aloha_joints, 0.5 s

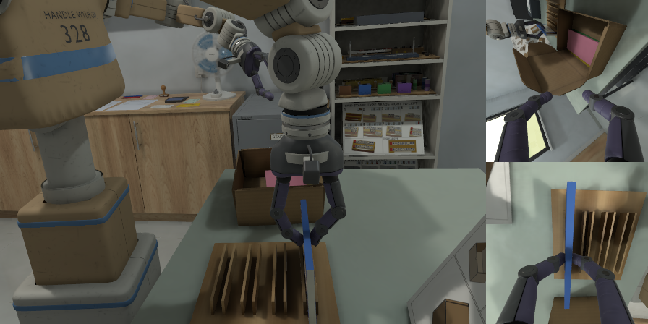R joints 96 26 -122 68 -64 15 -40, 475 -306 881, 0 0 -100, -100 9 0, 2, tips 0 -8 145, 0 11 146. L joints 71 68 -85 111 -24 10 64, 450 201 1013, 41 -76 -50, -15 49 -86, 48, tips 0 33 146, 0 -32 146. Torso joints 540. Base. Camera 419 -797 1169, -5 94 -33, 100 3 -7
[1.243, 1.184, -1.484, 1.944, -0.423, 0.178, 1.115, 0.38, 0.000, 0.033, 0.146, 0.000, -0.032, 0.146, 1.672, 0.445, -2.121, 1.186, -1.116, 0.261, -0.706, 0.02, 0.000, -0.008, 0.145, 0.000, 0.011, 0.146, 0.540, 0.000, 0.000, 0.000]

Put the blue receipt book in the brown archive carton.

[1.243, 1.185, -1.485, 1.945, -0.423, 0.178, 1.114, 0.38, 0.000, 0.033, 0.146, 0.000, -0.031, 0.146, 1.741, 0.467, -2.099, 1.242, -1.175, 0.277, -0.691, 0.00, 0.000, 0.022, 0.124, 0.000, -0.033, 0.112, 0.541, 0.000, 0.000, 0.000]
